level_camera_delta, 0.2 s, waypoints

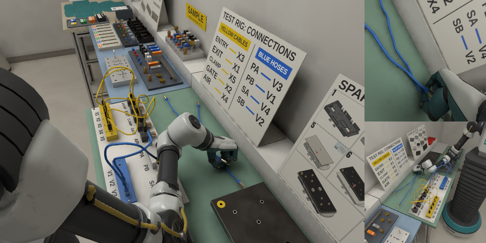R 137 628 532, 26 93 -25, 81 -8 58, 0, tips 18 37 107, 19 51 109, 7 45 63, -10 43 56, -22 42 51. Base. Camera 1480, 0 64 77, 100 0 0

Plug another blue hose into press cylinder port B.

R500500500499500501505t500494500i499511499m500499508r500498507l501498507 B500500500
